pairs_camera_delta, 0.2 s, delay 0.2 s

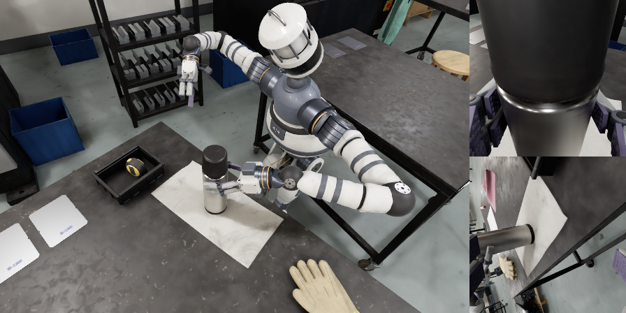R -177 -210 1085, -4 99 -13, -2 13 99, 120. L -62 61 856, -94 1 34, 23 -71 66, 72. Camera 1683, 4 -67 -74

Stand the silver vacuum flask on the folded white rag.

R: position x=+0 y=+0 z=+0 | L: position x=+0 y=+0 z=+0 rotation rx=+0.0 ry=-0.1 rz=+0.1 grip=+41
